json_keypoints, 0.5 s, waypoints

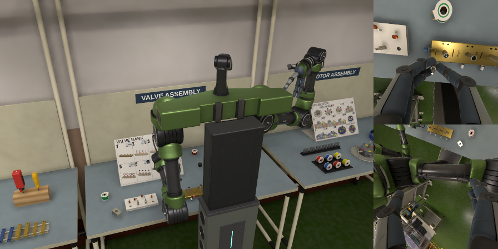R 163 -449 1515, -18 50 -85, 36 -77 -53, 126, tips 0 -75 146, 12 74 147, -12 74 147. L 314 146 936, 7 1 -100, 0 -100 -1, 1, tips 0 9 145, 12 -9 147, -12 -9 147. Base. Camera -1059 483 2111, 84 -26 -48, -30 -95 0
{"right": {"points": [184.9, -508.9, 1616.9, 136.3, -393.2, 1553.7, 189.2, -505.4, 1476.5], "thumb": [0.0, -74.8, 145.6], "index": [11.5, 73.6, 146.7], "middle": [-11.5, 73.6, 146.7]}, "left": {"points": [306.0, 145.4, 1056.1, 314.0, 135.8, 936.4, 314.0, 156.5, 936.5], "thumb": [0.0, 8.9, 145.2], "index": [11.5, -8.5, 146.8], "middle": [-11.5, -9.2, 146.8]}, "base": [0.0, 0.0, 0.000]}

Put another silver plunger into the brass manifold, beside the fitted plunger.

{"right": {"points": [185.1, -508.1, 1616.5, 136.5, -392.4, 1553.2, 189.4, -504.7, 1476.1]}, "left": {"points": [279.8, 65.1, 1038.9, 301.4, 43.4, 922.4, 310.2, 61.4, 922.4], "thumb": [0.0, 8.0, 145.1], "index": [11.5, -7.2, 146.2], "middle": [-11.5, -7.8, 146.3]}, "base": [-0.2, 0.0, 0.000]}
